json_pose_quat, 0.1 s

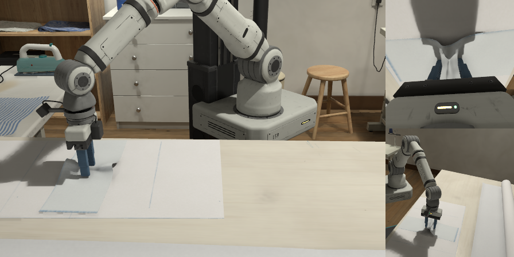R 66 -629 901, 1 1 -100, -73 69 0, 40. Camera 933 -1035 1428, -69 59 -43, 66 75 -2
{"arm": {"position": [0.066, -0.629, 0.901], "rotation": [0.004, -0.396, 0.918, 0.001], "gripper": 0.040}}

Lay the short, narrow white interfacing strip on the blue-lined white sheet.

{"arm": {"position": [0.066, -0.629, 0.915]}}
